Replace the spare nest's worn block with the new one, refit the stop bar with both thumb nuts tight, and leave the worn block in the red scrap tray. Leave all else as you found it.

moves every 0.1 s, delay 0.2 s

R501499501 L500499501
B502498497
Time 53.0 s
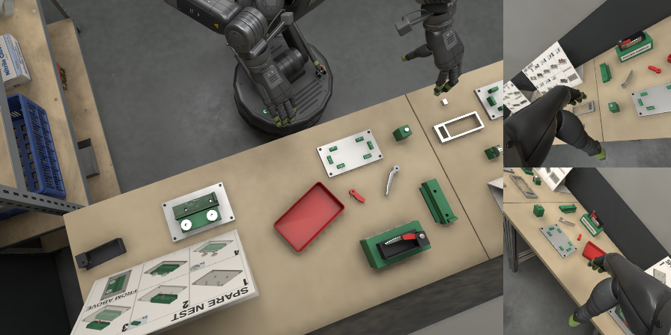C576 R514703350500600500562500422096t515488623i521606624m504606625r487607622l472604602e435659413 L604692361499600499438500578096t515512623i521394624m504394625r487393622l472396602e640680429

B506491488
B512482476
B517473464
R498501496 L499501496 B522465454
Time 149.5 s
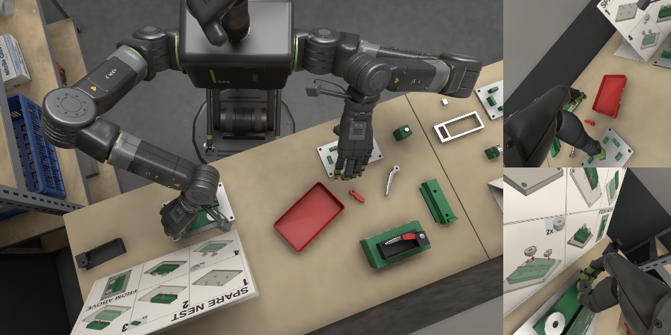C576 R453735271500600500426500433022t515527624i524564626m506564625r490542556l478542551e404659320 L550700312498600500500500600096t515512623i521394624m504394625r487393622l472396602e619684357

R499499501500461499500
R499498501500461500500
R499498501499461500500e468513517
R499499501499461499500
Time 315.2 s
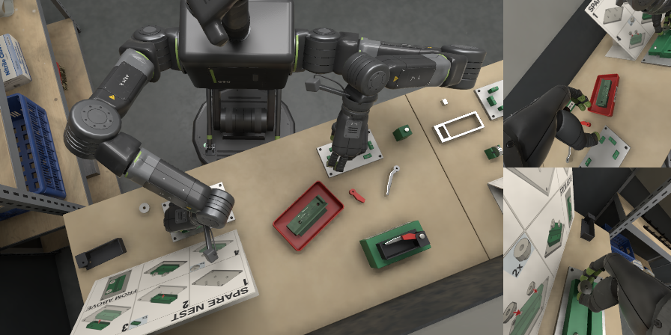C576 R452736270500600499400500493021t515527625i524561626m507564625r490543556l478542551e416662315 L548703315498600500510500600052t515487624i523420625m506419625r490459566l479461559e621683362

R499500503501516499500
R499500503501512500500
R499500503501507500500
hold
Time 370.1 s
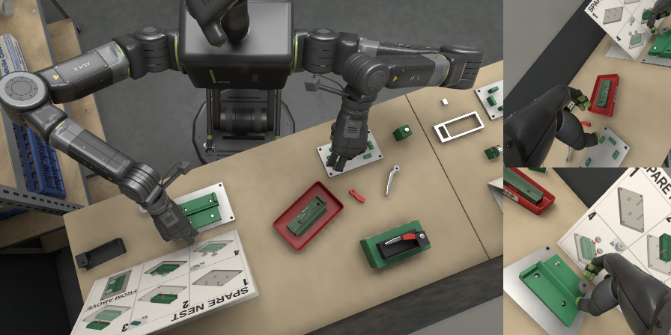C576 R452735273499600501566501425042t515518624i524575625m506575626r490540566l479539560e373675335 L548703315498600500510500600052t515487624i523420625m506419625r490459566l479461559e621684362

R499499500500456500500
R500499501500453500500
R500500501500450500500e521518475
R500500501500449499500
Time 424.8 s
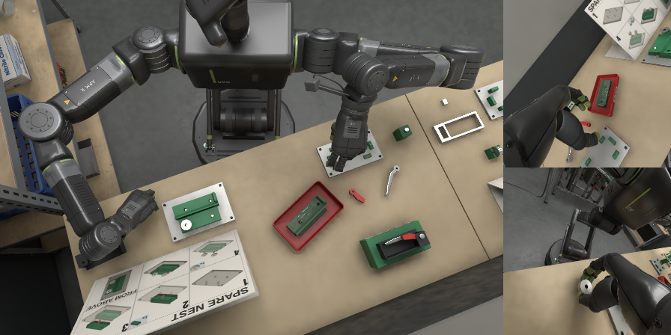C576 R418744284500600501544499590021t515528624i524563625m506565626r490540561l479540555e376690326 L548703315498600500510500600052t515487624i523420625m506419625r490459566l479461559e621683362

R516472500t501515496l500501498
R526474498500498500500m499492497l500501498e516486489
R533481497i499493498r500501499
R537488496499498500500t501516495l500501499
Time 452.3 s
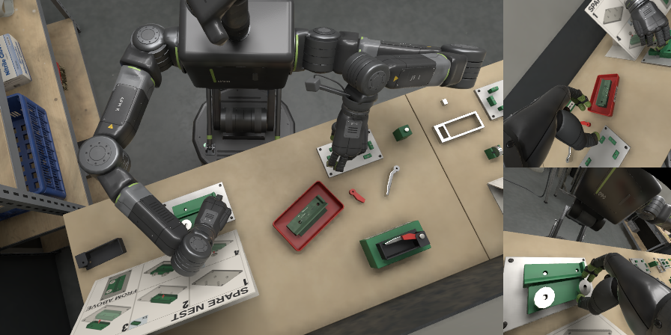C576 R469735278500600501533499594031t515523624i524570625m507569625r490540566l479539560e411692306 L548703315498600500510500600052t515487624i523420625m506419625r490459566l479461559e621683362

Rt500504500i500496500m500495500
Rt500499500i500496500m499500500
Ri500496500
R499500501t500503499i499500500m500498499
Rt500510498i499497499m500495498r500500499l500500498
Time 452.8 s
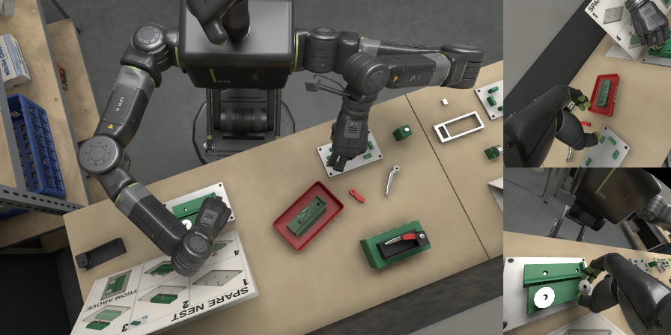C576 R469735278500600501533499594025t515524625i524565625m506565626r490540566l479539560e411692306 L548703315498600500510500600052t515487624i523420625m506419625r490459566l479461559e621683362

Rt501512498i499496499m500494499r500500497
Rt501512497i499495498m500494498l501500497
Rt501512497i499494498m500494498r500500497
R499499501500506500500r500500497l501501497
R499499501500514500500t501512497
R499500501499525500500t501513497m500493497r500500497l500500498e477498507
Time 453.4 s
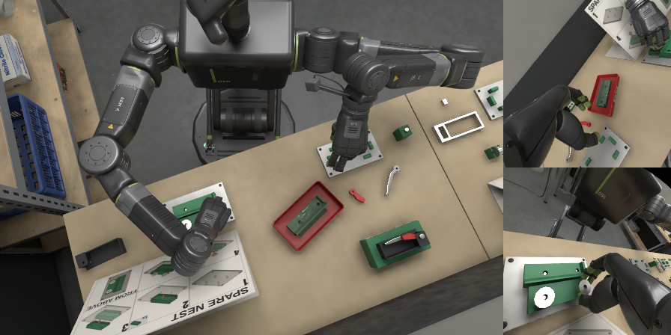C576 R469735277500600501533500594022t515527624i524564625m506564625r490540563l479539557e411692306 L548703315498600500510500600052t515487624i523420625m506419625r490459566l479461559e621683362

R499500502499534500500t502513497l500500498
R499499501500539500500t502514496i499494498r500501497l500500498
R498499501500541500500t503516496i499493498m499492497l500501498e464497517
R498500501500541500500t503517496r500501498l500501498
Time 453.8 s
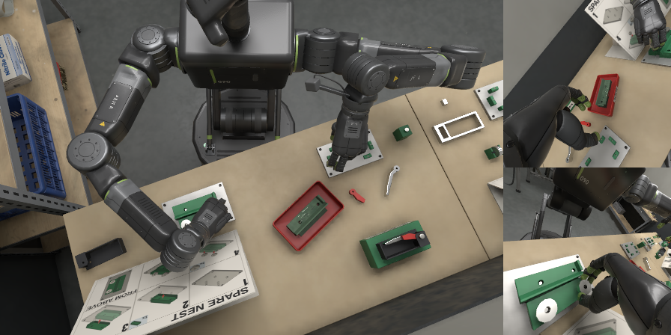C576 R469735278499600500566501575022t514527624i524564625m507563625r490540559l479540554e400692310 L548703315498600500510500600052t515487624i523420625m506419625r490459566l479461559e621683362

R498500501500541499500r500501498e467492520
R498500501500541499500i499492498l500501499
R498500501500540500500r500501499
R499500501500541500500e479482519
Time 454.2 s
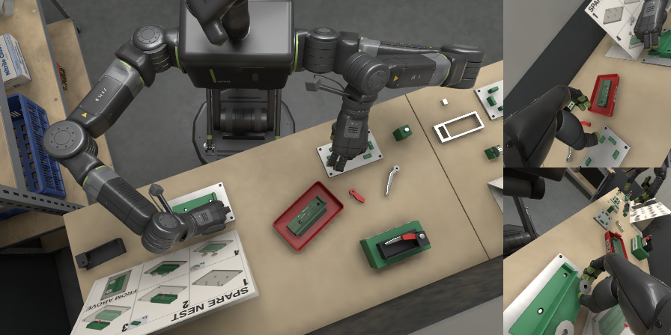C576 R469735278499600500594501534021t514527624i524564625m506563625r490541557l478541552e390690316 L548703315498600500510500600052t515487624i523420625m506419625r490459566l479461559e621683362

R499500502500541500500
R499500502499540500500
R499500502499539500500e497468514
R499500502500538500500
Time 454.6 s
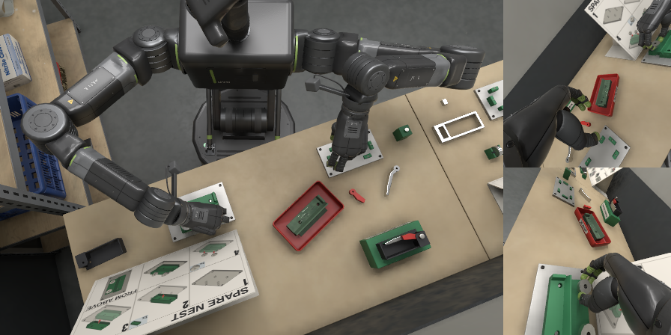C576 R469735279500600501598501478021t514528624i524564625m506564625r490542556l478542551e381683323 L548703315498600500510500600052t515487624i523420625m506419625r490459566l479461559e621684362

R499500502500538500500
R499500502500539500500
R499500502500541501500
R499500502500541501500e525480493
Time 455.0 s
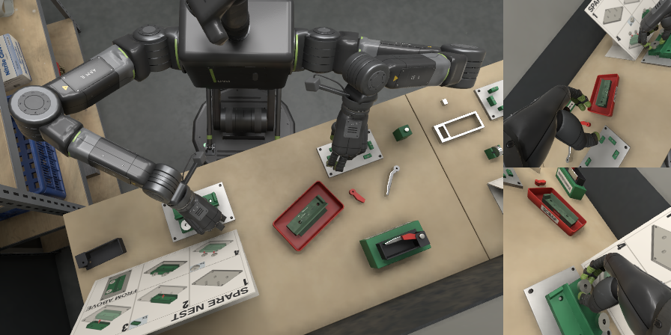C576 R469735279500600501568500427021t514528624i524564625m506564625r490542556l478542551e384668327 L548703315498600501510500600052t515487624i523420625m506419625r490459566l479461559e621683362

R499500502500541501500
R499500502500541501500
R499500502500541501500e538485487
R499500502500540501500
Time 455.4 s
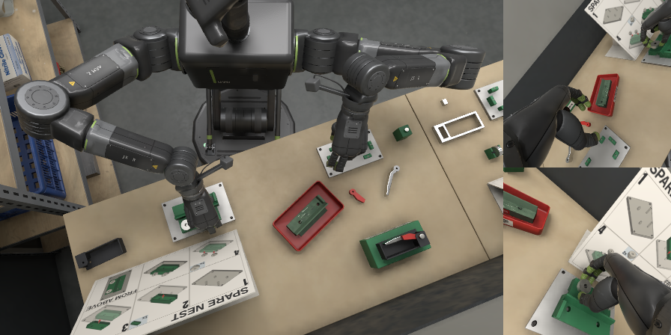C576 R470735279501600501525501403021t514529624i524565625m506564625r490542556l478542551e391663325 L548703315498600500510500600052t515487624i523420625m506419625r490459566l479461559e621684362

R499500502500541501500
R499500501500541501500e541493488
R499500501500540501500
R499499502500541501500
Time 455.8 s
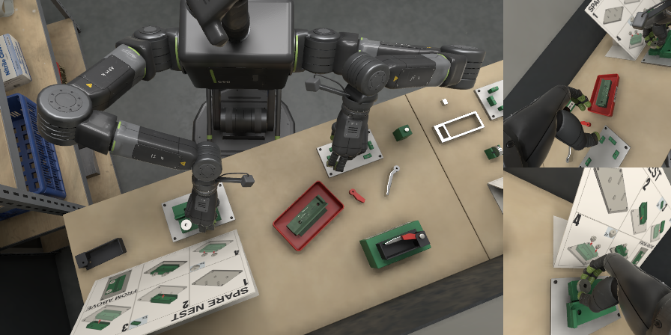C576 R470735279501600500468501405021t515529624i524565625m506564625r490542556l478542551e405658320 L548703315498600500510500600052t515487624i523420625m506419625r490459566l479461559e621683362

R499500502501541501500e535502491
R499500501501540501500
R499500501500540501500
R499500501500540500500
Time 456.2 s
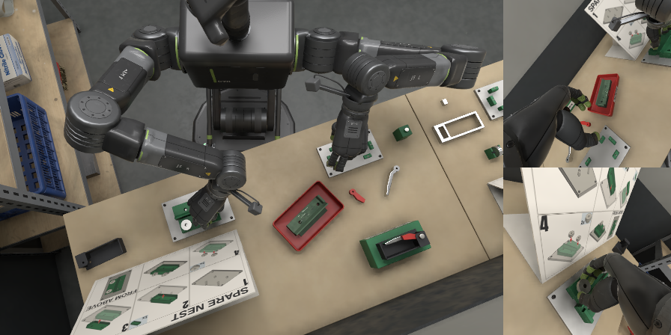C576 R471736278501600500422501437021t515528624i524565625m506563625r490542556l478542551e420658316 L548703315498600501510500600052t515487624i523420625m506419625r490459566l479461559e621683362

R499500501500540500500
R499500501500535500500e517509495
R499500502500527500500
R499500502500517500500
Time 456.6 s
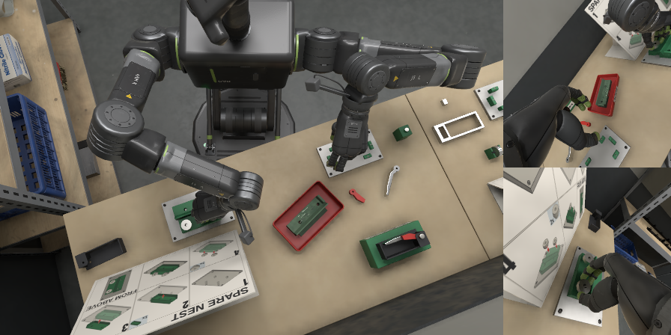C576 R471736278501600500401500489021t515528624i524565625m506563625r490542556l478542551e429661313 L548703315498600500510500600052t515487624i523420625m506419625r490459566l479461559e621683362

hold
R498500501
hold
hold
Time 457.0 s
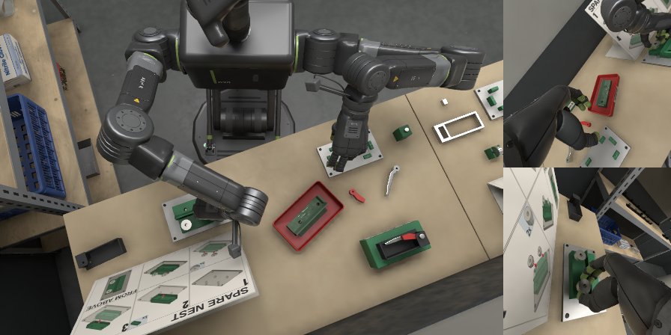C576 R470736278500600500401500516021t516528624i524565625m506563625r490542556l478542551e432663312 L548703315498600500510500600052t515487624i523420625m506419625r490459566l479461559e621683361

Rt501511497i499494498m500494498
Rt500503499i500498499m500498499
Rt500499500i500501500m500501500
Rt500499500i500502500m500502500
Rt500499500i500502500m500502500
R499499501500500500500t500498500i500503500m500503500
R499499501t500495500i500506500m500507500r500499502l500499501
Rt500493500i499508500m500509500r500499504l501498503
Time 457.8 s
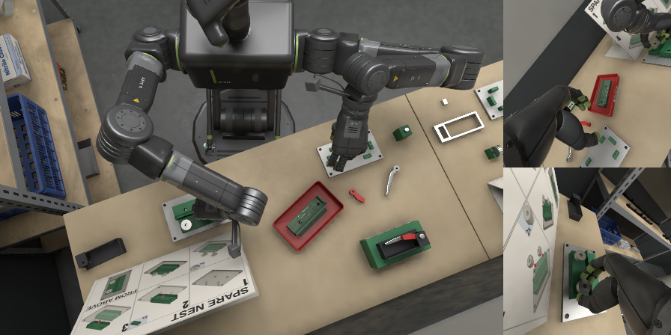C576 R470736278500600500401500516026t515525624i525567625m506565625r490542556l478542551e432663312 L548703315498600500510500600052t515487624i523420625m506419625r490459566l479461559e621683361

Rt500495500m500507500l501498506
Rm501505501r500499506
Rm501505501
Rr500499505l500500502
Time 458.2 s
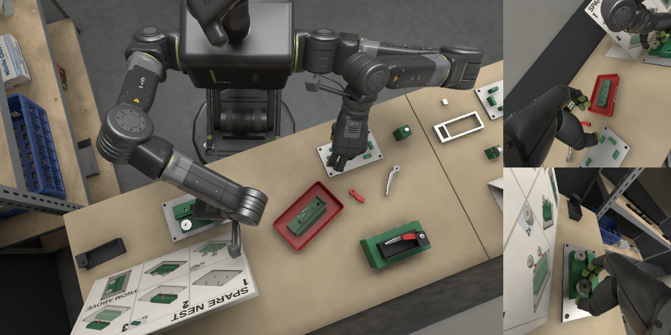C576 R470736278500600500401500516040t515519624i524575625m506572624r490541560l479540556e432663312 L548703315498600500510500600052t515487624i523420625m506419625r490459566l479461559e621683361

R499499501500498500500m500504501r500500502l500500502
R499497501500492500500m500504501r500500502
R499495501500482500500
R499496500500468499500
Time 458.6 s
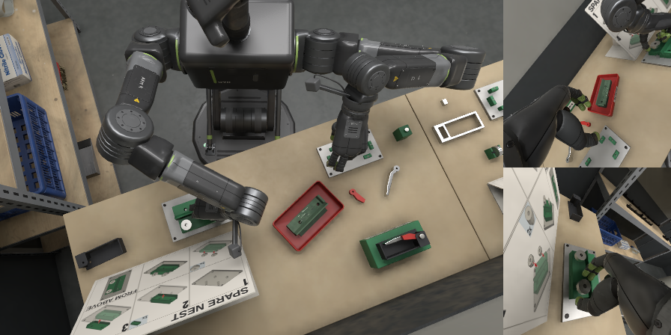C576 R470736278500600500401500514042t515518624i524575625m507575625r490540565l479540559e432663312 L548703315498600500510500600052t515487624i523420625m506419625r490459566l479461559e621683361

R499497501500456499500m500499500e481487508
R499499501500451500500m500498500
R499498501499450500500
R499500501500450499500e464494510
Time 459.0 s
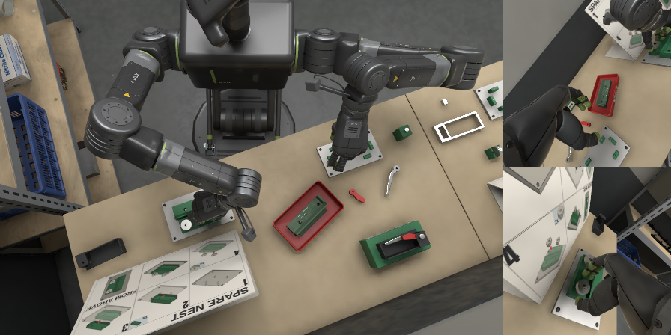C576 R470735278500600501406501466043t515518624i524575625m507577626r490540566l479540559e427660314 L548703315498600500510500600052t515487624i523420625m506419625r490459566l479461559e621683361

R499499501500450499500
R499499501500449500500
R499499501499449500500e453507513
R498500501500450499500
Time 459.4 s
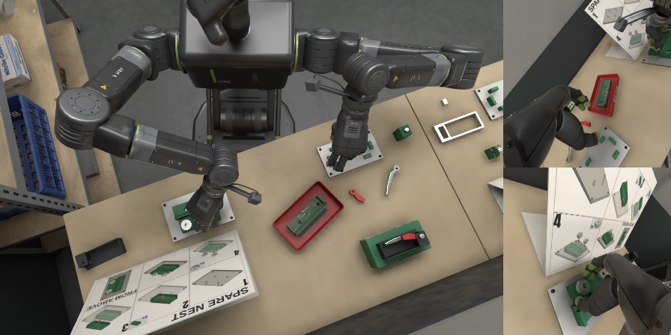C576 R470735279500600501451501413042t515518624i524575625m507576626r490540566l479540559e413657318 L548703315498600500510500600052t515487624i523420625m506419625r490459566l479461559e621683362

R498499501500450499500e454515516
R498499501500451499500
R499499501500453499500
R499499500500457499500e474517509
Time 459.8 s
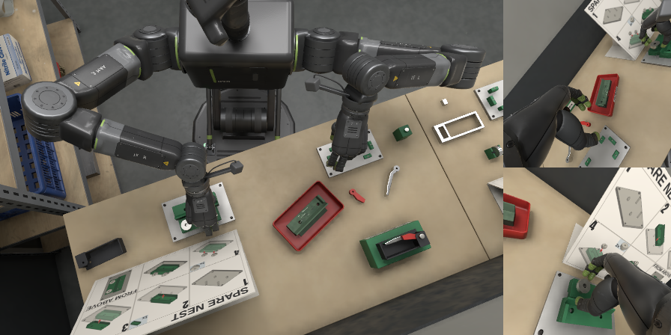C576 R470735279500600501520501402042t515518624i524575625m507576626r490540566l479540559e394661324 L548703315498600500510500600052t515487624i523420625m506419625r490459566l479461559e621683362

R499499500500461499500
R499499500500462499500
R499500500500462499500e488533495
R499499499500461499500
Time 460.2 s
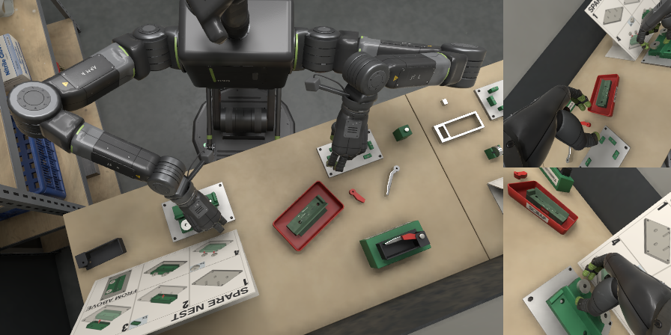C576 R469735279499600501576501435042t515518624i524575625m507576626r490540566l479540559e382671327 L548703315498600500510500600052t515487624i523420625m506419625r490459566l479461559e621683362

R499499500500458500500
R500499501500455500500
R500499501500452500500e519524479
R500499501500450499500
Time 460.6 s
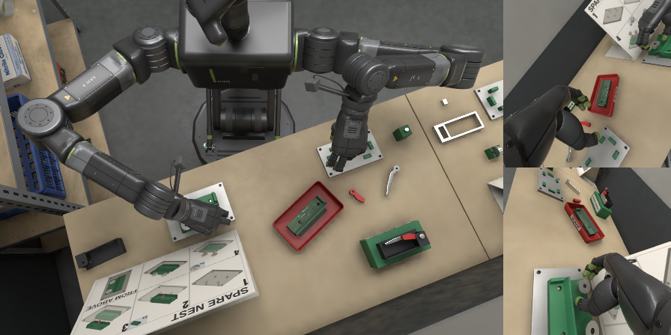C576 R469735279499600501599501486042t515518624i524575625m507576626r490540566l479540559e382684322 L548703315498600500510500600052t515487624i523420625m506419625r490459566l479461559e621683362

R500499501500449499500e534514476
R500499501500449500500
R500499501499448500500
R500500501499449501500e546503479
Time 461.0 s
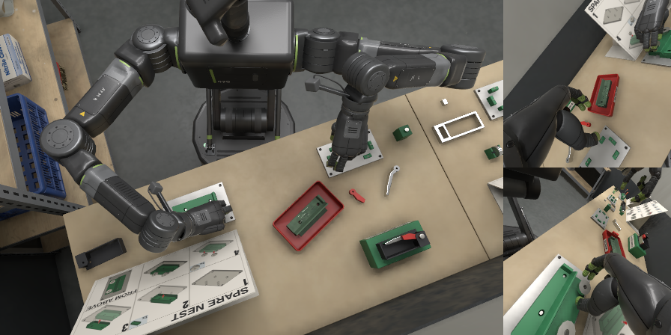C576 R468735278500600501589500546042t515518624i524575625m507576626r490540566l479540559e390690315 L548702315498600500510500600052t515487624i523420625m506419625r490459566l479461559e621683362

R499501500500457501500
R498502500500469501500
R498502501499481501500
hold
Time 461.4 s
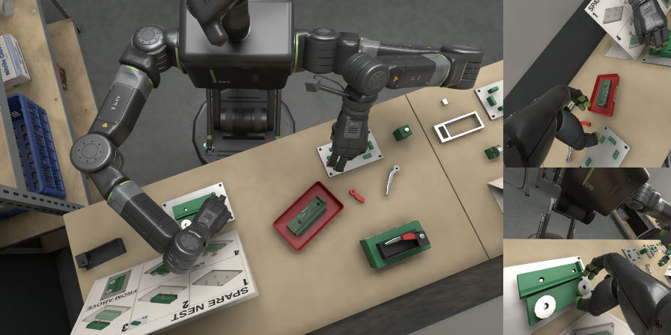C576 R469735278501600501544499590042t515518624i524575625m507576626r490540566l479540559e407692307 L548703315498600500510500600052t515487624i523420625m506419625r490459566l479461559e621683362

hold
hold
Rm500499500
R499500500500500500500t500505500i500496501m500494500
hold
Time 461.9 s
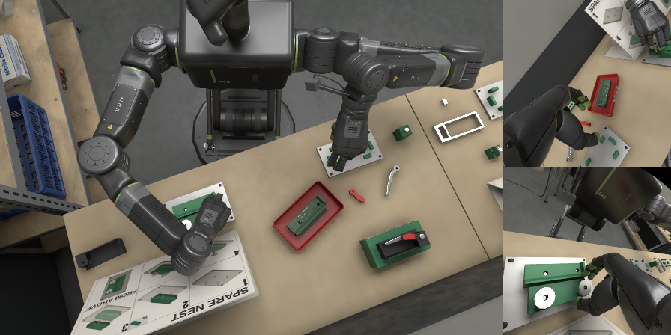C576 R469735278500600500533500594042t515518624i524575625m507576626r490540566l479540559e411692306 L548703315498600500510500600052t515487624i523420625m506419625r490459566l479461559e621683362

Rt500505500i500495500m500494500
Rt500504500i500492500m500494500
Rt500504500m500494500
Rt499501500i500493500m500494500
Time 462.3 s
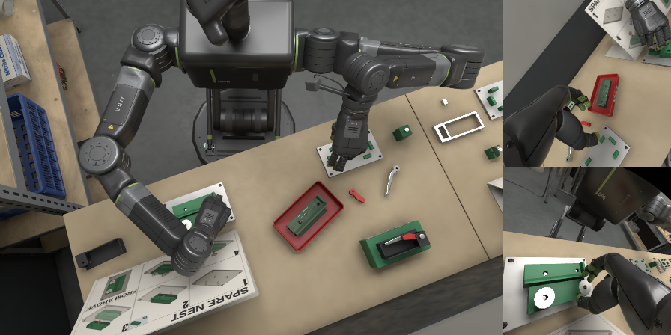C576 R469735278500600501533499595032t515523624i524572626m507569626r490540566l479540559e411692306 L548703315498600500510500600052t515487624i523420625m506419625r490459566l479461559e621683362

Rt499499500i500491499m500494500
Ri500491499m500499499
Ri500493500
Rt500506499i499497499m499495498
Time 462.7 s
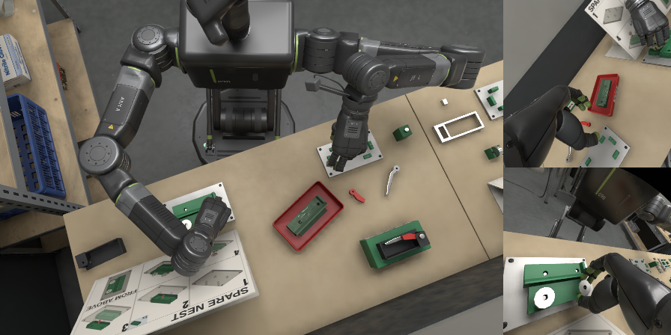C576 R469736278500600501533499595025t515523625i524563626m507564626r490540566l479540559e411693306 L548703315498600500510500600052t515487624i523420625m506419625r490459566l479461559e621683362

Rt501513498i498495498m499492498r500500498l500500499
Rt502518495i498492496m499489496r500500497l500500497
Rt502518495i498491497
R499499501500502500500m500489496r500500497l501501498
R499499501500509500500t501516496r500500497l501501498e493497502
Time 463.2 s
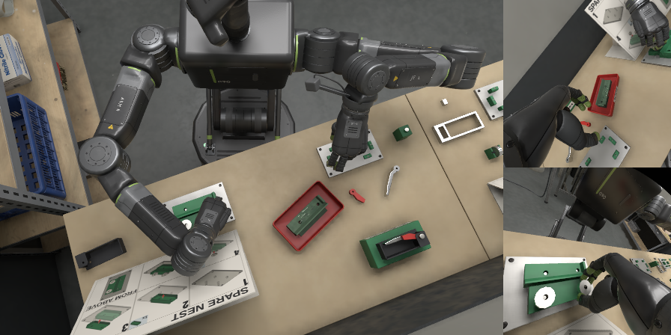C576 R469736278500600500533500595022t515526624i524562625m506563626r490540564l479540557e411693306 L548703315498600500510500600052t515487624i523420625m506419625r490459566l479461559e621683362

R499500501500517500500t501514496i499492497m500490496r500500497l500501498
R499499501499528500500t501511497i499494498m500492497r500500497l500500498
R498499501499536500500t501513497i499493498m499491497r500500497l500500498e467499512
R498499500500540500500t501516496i499493498m499490496l500501498
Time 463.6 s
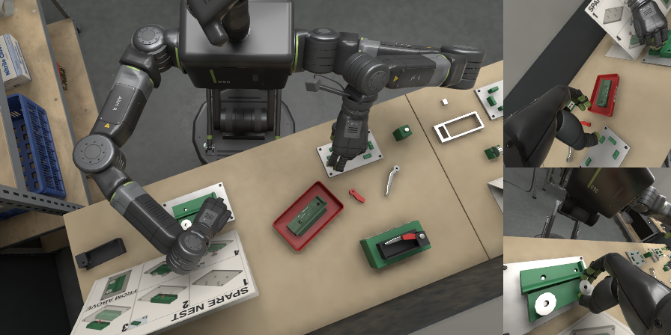C576 R469736278500600500547500588022t514525624i524562625m507563626r491540560l479541554e408692307 L548703315498600500510500600052t515487624i523420625m506419625r490459566l479461559e621683362

R498499500500541500500t502517496i499492498m499489496r499501498l500501498e465495517
R499499500500541499500
R498499500500541499500
R498500500500542500500m500488495r500501499l500500499e471488521
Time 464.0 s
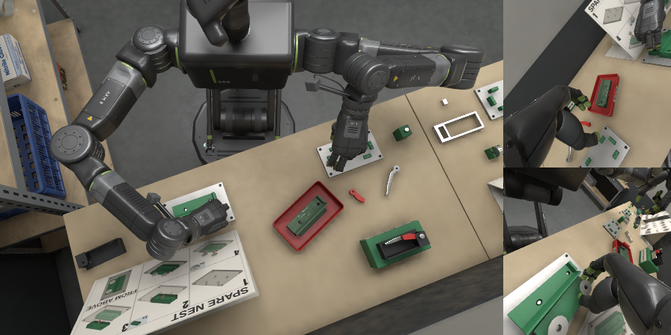C576 R469736278499600500586501551021t514526624i524562626m506563626r490541557l479542552e395691312 L548703315498600500510500600052t515487624i523420625m506419625r490459566l479461559e621683362

R498499500500541500500
R498499500499541500500
R498499500499541500500r500502499e486474518
R497499501500540500500
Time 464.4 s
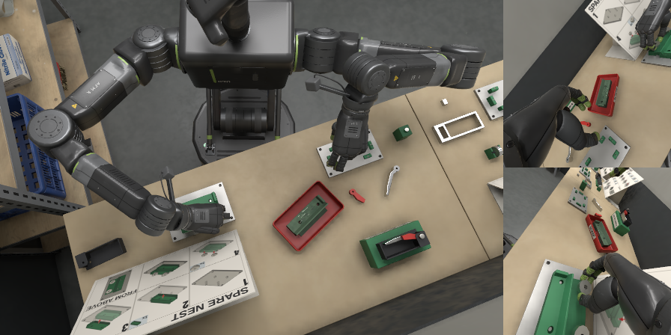C576 R469736279499600501600501496021t514526624i524562626m506563626r490541556l478542551e384687320 L548703315498600500510500600052t515487624i523420625m506419625r490459566l479461559e621683362

R497499501500540500500
R497500501500539500500
R498499501499538500500
R497499502500538500500e515474501
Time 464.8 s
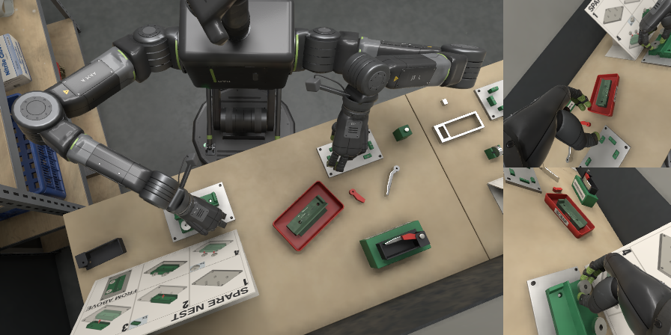C576 R470736279500600501583501444021t515527624i524562626m507563626r490543556l478542551e381676326 L548703315498600501510500600052t515487624i523420625m506419625r490459566l479461559e621683362

R497499502500540501500
R497499502500541501500
R498500502500541501500e529484490
R498500502500541501500
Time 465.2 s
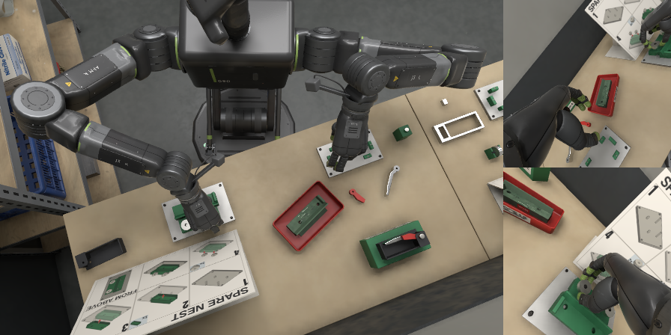C576 R470736279500600501542501409021t515527624i524563626m507564626r490543556l478542551e386666326 L548703315498600500510500600052t515487624i523420625m506419625r490459566l479461559e621683362

R498500502500541501500
R498499503500541501500e540487487
R498500503500541501500t500515496i498491497m499487494
R498500503500541501500
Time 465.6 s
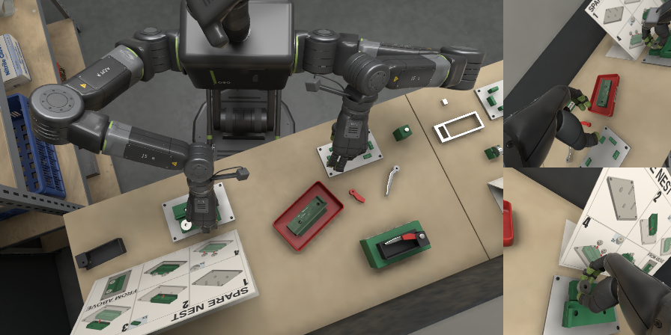C576 R470736278501600500487501401021t515527624i524562626m507563626r490543556l478542551e398661322 L548703315498600500510500600052t515487624i523420625m506419625r490459566l479461559e621684361

R499500503500542501500e539497490
R499500503501541501500
R498500503501541500500
R498499503501541500500e530505492
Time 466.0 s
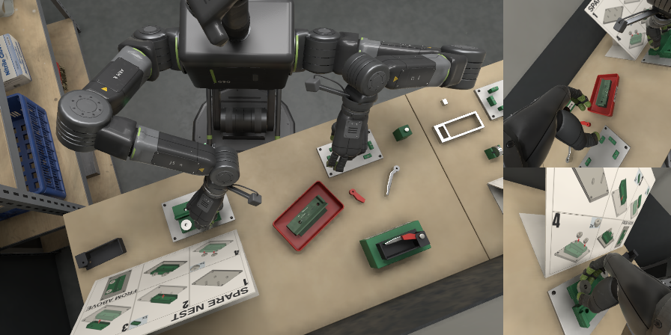C576 R471736278501600499435500424021t515527624i524562626m506563626r490543556l478542551e414658317 L548703315498600501510500600052t515487624i523420625m506419625r490459566l479461559e621683362

R499499503501541501500
R499499503501541501500
R499499503500540500500
R499499503500534500500t499516496i499492498
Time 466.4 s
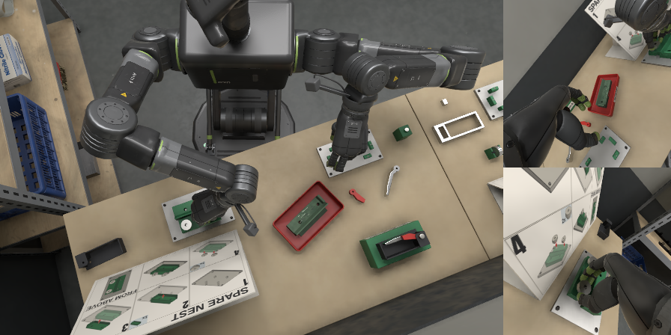C576 R470736277500600500404500471021t515526624i524562626m506563625r490543556l478542551e425660314 L548703315498600500510500600052t515487624i523420625m506419625r490459566l479461559e621683361

R500499503501526500500
R500499503501515500500
hold
hold
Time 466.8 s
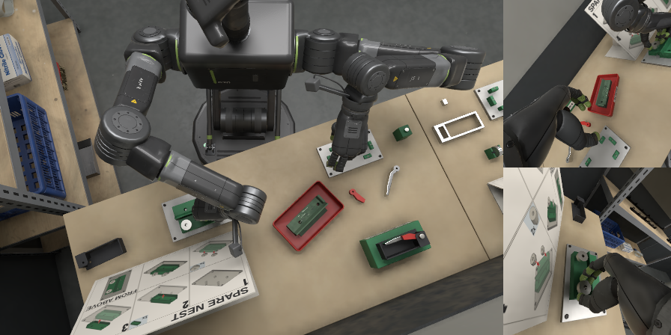C576 R470736277501600500401501513021t515526624i525561626m506563625r490543556l478542551e431664312 L548703315498600500510500600052t515487624i523420625m506419625r490459566l479461559e621683361

Rt500514496i498495498m500490496
Rt500506498i499498499m500496498
Rt500499500i500501500m499500500
Rt500499500m499501500
Rt500498500i500501500m500501500
R500500502500500500500t500498500i500502500m500502500
